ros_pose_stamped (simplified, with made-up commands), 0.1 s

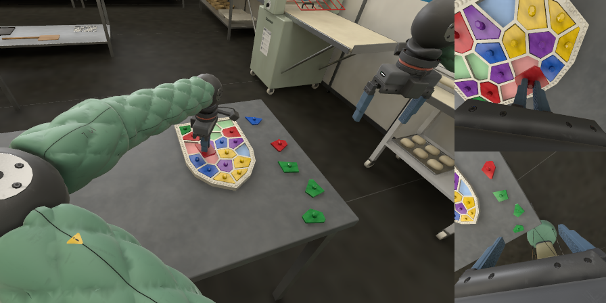R 638 69 306, 0 0 -100, 0 -100 0, 110. L 756 498 75, 0 0 -100, -96 27 0, 13. Base. Camera 177 482 615, 72 -7 -69, -3 -100 8
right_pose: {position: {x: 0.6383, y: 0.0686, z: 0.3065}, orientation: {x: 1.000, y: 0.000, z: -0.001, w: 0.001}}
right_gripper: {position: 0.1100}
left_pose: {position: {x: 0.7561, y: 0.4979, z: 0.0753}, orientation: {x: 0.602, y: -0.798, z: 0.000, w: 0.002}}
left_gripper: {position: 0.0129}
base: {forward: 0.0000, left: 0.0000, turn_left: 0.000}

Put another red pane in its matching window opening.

right_pose: {position: {x: 0.6383, y: 0.0684, z: 0.3065}, orientation: {x: 1.000, y: 0.000, z: -0.001, w: 0.001}}
left_pose: {position: {x: 0.7912, y: 0.5290, z: 0.0690}, orientation: {x: 0.553, y: -0.833, z: 0.000, w: -0.001}}
left_gripper: {position: 0.0089}
base: {forward: 0.0000, left: -0.0001, turn_left: 0.000}
